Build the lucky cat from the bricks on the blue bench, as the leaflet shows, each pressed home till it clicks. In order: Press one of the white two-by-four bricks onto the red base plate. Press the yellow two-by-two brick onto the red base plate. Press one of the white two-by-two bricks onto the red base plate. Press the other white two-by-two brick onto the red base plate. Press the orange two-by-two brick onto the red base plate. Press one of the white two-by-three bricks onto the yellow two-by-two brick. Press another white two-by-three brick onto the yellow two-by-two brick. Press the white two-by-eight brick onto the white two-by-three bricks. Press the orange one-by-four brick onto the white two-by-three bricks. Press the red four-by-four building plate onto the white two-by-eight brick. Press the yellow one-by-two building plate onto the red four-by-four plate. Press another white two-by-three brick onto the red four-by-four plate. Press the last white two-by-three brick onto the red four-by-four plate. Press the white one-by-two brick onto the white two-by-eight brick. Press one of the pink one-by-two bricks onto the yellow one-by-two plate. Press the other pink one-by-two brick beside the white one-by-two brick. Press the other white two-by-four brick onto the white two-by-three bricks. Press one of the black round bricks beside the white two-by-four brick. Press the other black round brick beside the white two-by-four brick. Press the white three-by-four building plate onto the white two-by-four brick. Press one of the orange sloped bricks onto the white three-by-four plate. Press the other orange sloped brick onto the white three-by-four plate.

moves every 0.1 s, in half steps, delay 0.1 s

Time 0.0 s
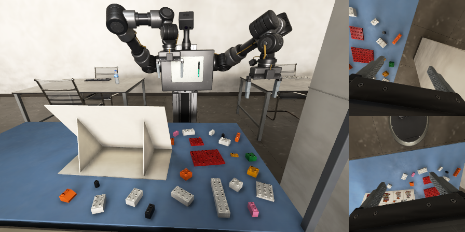C522 R495533473500600500600500502110e433464475 L596550426500600500600500502110e628476478

hold
R491506493496500500500e493496507
R478514480488502501500e481490516
R461526466478504502500e468484525
R447534453470504501500e461482530
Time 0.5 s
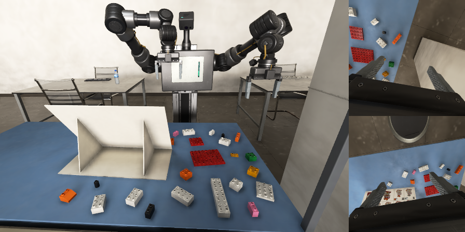C522 R490537468499600492600501501110e429462478 L596550426500600500600500502110e628476478

R440538445466504501500e461484532
R438536442466504501500e467484531
R438536442466504503500e472488527
R440536440464506503500e477496516
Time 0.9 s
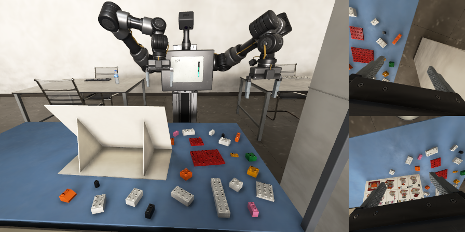C522 R479543458498596471600502498110e424460483 L596550426500600500600500502110e628476478

R440536441464506501500e482504506
R440536441466504501500e485510495
R438538442466504501500e482526484
R438538444464506503500e478544476
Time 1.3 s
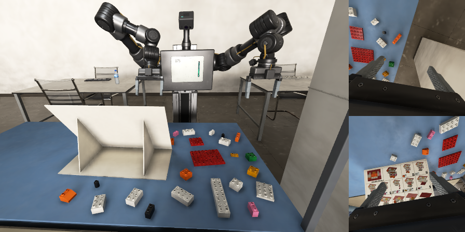C522 R467551445495586449600502494110e419460484 L596550426500600500600500502110e628476478

R436536444464506503500e475556472
R438532444464506503500e473560470
R440532445464504501500e481552470
R441532447464504501500e485548473
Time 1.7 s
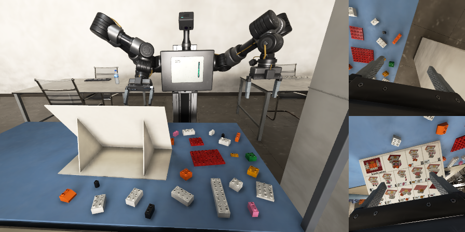C522 R453560432492568427599501489110e413474477 L596550426500600500600500502110e628476478

R449526453468504503500e486546479
R462522463478504502500
R476512478486502501500
hold
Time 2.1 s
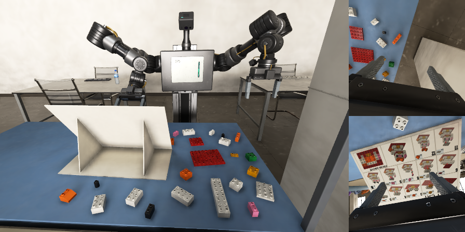C522 R445564424489555417599500487110e410481475 L596550426500600500600500502110e628476478

hold
hold
hold
hold
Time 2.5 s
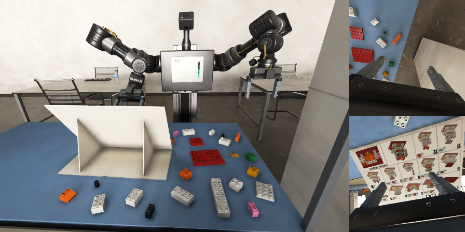C522 R444564424489554416599500487110e408483475 L596550426500600500600500502110e628476478

R492500497499504494500
R483500494499510486500
R473498491496514480500
R467496489496516476500e426540541
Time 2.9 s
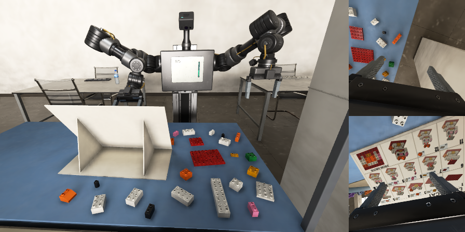C522 R442564423489554417598493482110e405484476 L596550426500600500600500502110e628476478

R463498490495516472500e416556548
R461500490495518472500e425552551
R463500488495518472500e439542550
R467498487497518472500
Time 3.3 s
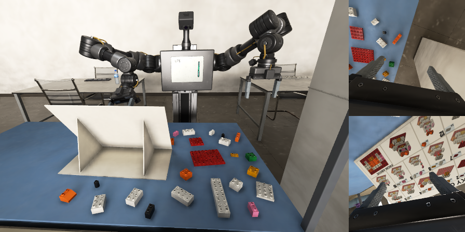C522 R433564420488554416591471469110e387496488 L596550426500600500600500502110e628476478

R467496487495516472500
R465498489495516472500
R461498490495518472500
R463496490495518472500
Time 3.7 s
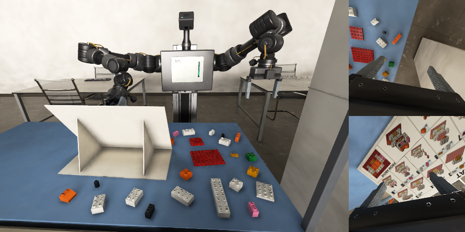C522 R425564417488554416578453459110e378502497 L596550426500600500600500502110e628476478

R465498489495518472500
R463498488495518472500
R463498488495516472500
R463496490495516472500
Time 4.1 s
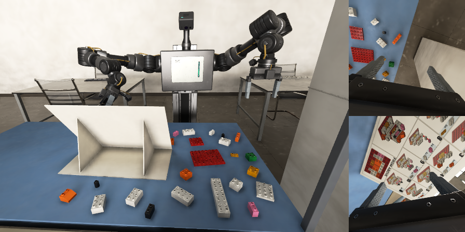C522 R417564415489554416561437451110e373507505 L596550426500600500600500502110e628476478

R463496492497518472500
R463496490497518472500
R465496487495518472500
R465498487495518472500
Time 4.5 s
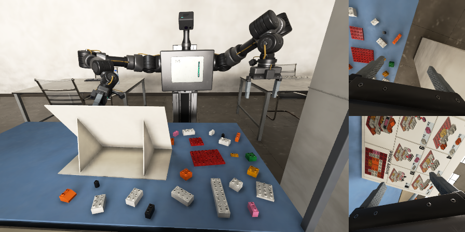C522 R410563412489554417540426446110e370510510 L596550426500600500600500502110e628476478

R463500488495518472500
R467500489496516474500
R473498493496512480500e495498513
R481496494499510486500e499496508
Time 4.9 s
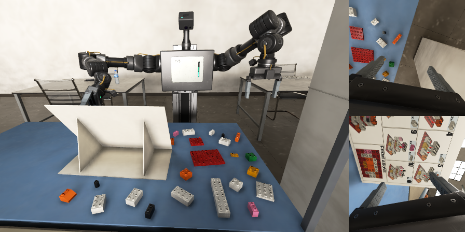C522 R403563410489554417521419445110e368512513 L596550426500600500600500502110e628476478

R491498495499506492500e500500504
R496500498
hold
hold
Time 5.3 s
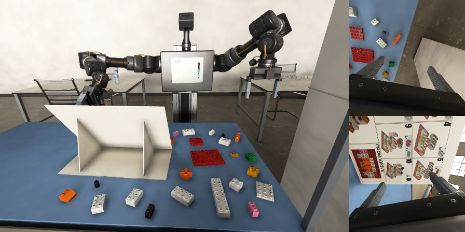C522 R401563409489554417515418445110e368512514 L596550426500600500600500502110e628477478

R516500496
R533500493
R553498487
R567498484
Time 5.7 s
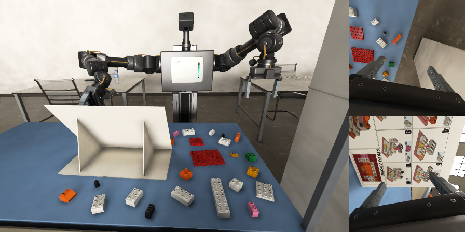C522 R406563408489554417515418445110e369511511 L596550426500600500600500502110e628477478

R575496485498498500500
R575496485
R571496485e548466433
R569498485
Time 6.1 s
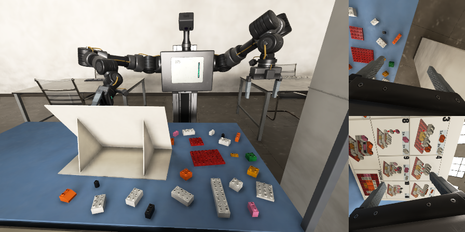C522 R423562405489553416515418446110e379504495 L596550426500600500600500502110e628477478

R557498486
R541500492
R520498496
hold
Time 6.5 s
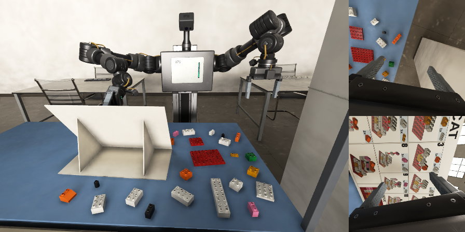C522 R432562403489553416515418445110e386500487 L596550426500600500600500502110e628477478

R500500500
hold
R504500500
R520500498
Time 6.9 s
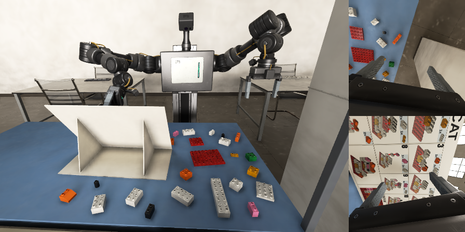C522 R432562403489553416515418446110e386500487 L596550426500600500600500502110e628477478

R542500498
R568502495
R584502494
R592504493e600468430
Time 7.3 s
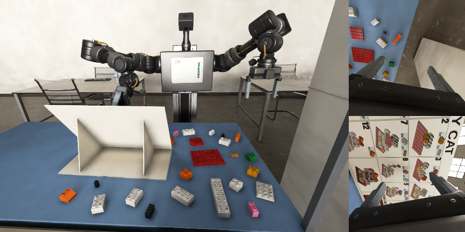C522 R442562402490553416515417446110e393498480 L596550426500600500600500502110e628477478

R590504495
R590500495500502500500
R590500495
R572502495
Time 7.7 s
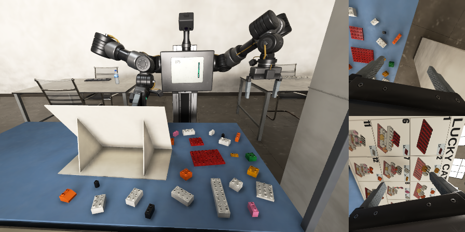C522 R462562401489553416515417446110e415492467 L596550426500600500600500502110e628477478

R550504497e566484480
R524502500e539482492
hold
hold
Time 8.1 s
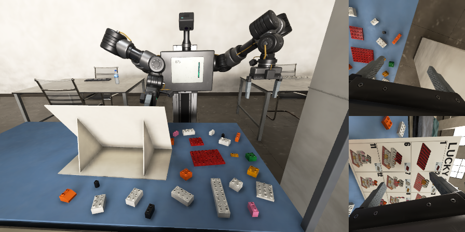C522 R471563400489553416515417446110e429489462 L596550426500600500600500502110e628477478

hold
hold
R500494500 L500494500
R500484500e500484500 L500484502e500482502
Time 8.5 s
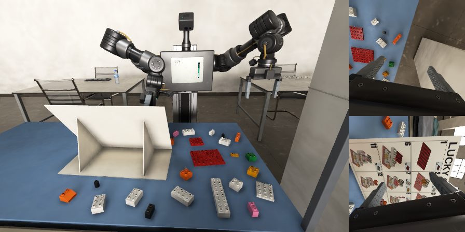C522 R471563400489553416515418445110e429489462 L596550426500600500600500502110e628477478

R500472500e502472498 L500472502e500468500
R500462502e502462498 L500462500e500460500
R500454502e500456500 L500454500e498458500
R500446500e498450504 L500446500e496452502
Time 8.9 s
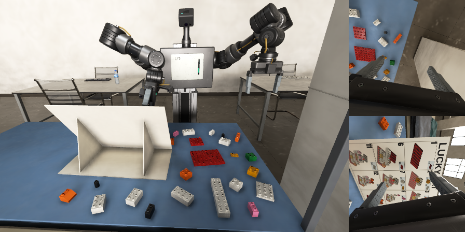C522 R471556401489553416515417445110e429484462 L596543426500600500600500502110e628471478

R500450500e498452502 L500450502e498454502
R500456500e500458500 L500456502e500458500
R500458500e500460500 L500458500e500458500
R500458500e500458500 L500458498e500458500
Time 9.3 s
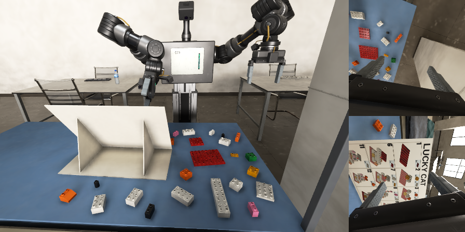C522 R471546401489553416515418445110e429474463 L596533426500600500600500502110e628461478

R500456500e500456500 L500456500e500458500
R500458500e500458500 L500458500e500458500
R500458502e500458500 L500458500e500458500
R500456500e500458500 L500456500e500458500
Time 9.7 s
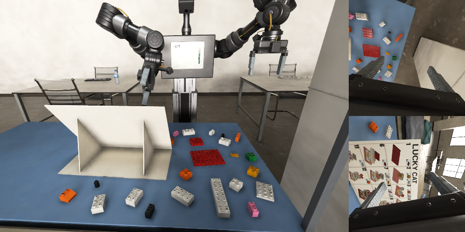C522 R471536401489553416515418445110e429463463 L596523426500600500600500502110e627450478

R500458500e500458500 L500460500e500458500
R500460500e500460500 L500462502e500460500
R500460500e500460500 L500460502e500460500
R500460500e500460500 L500458500e500460500
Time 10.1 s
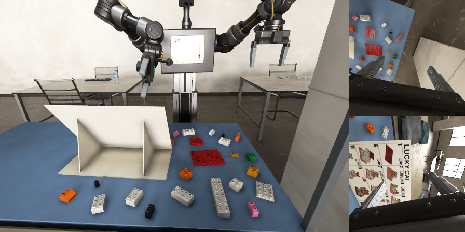C522 R471527400489553416515418445110e429454463 L596514426500600500600500502110e628441478

R500462502e500462498 L500460500e500460498
R500460502e500460498 L498460500e500460498
R500458500e500456500 L500458500e500458500
R500458500e500458500 L500458500e500458500
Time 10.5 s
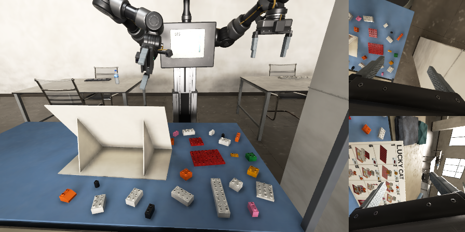C522 R471520401489553416515418445110e429448462 L596506426500600500600500502110e628435478

R500466500e502464498 L500466502e502462500
R498476500e502472496 L500476500e504470498
R500486500 L500488500
R500496500
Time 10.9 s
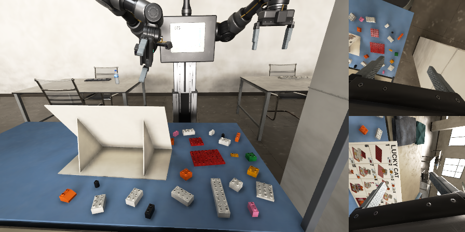C522 R471513401489553416515417446110e429440462 L596500426500600500600500502110e628427478

hold
hold
hold
hold
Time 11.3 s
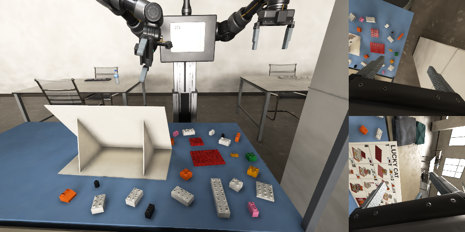C522 R471513400489553416515418445110e429439462 L596500426500600500600500502110e628427478

B501500495
B505500483
B511500467
R494502497 L493500495 B516499452
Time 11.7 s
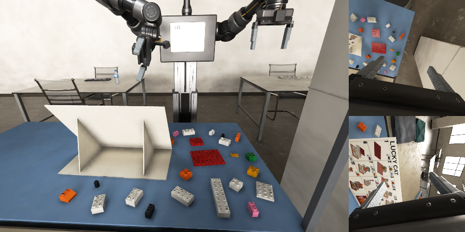C522 R466513402486553416513417445110e427439463 L592500423500600500600500499110e626427475

B519499441
R491504498 L491500496 B521499434
B522499431
R499498504 B521499433
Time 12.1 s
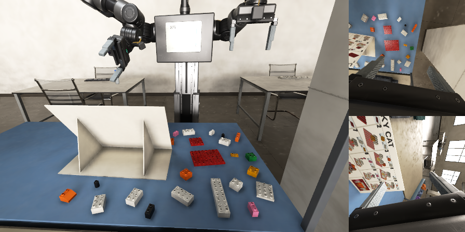C522 R435513405471554421503418443110e411439473 L563500403500600500598500481110e609427451

L501498504 B518499440
B516499450
B512499465
R504498500 B506500481
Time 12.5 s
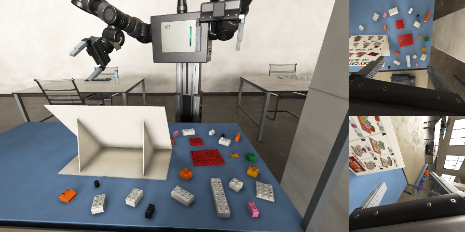C522 R408513415458554427493418444110e395439486 L534500391500600500593500464110e585427428

L508498502 B506500494
R510494501 B515500501
B529500502
L497506490 B542500501
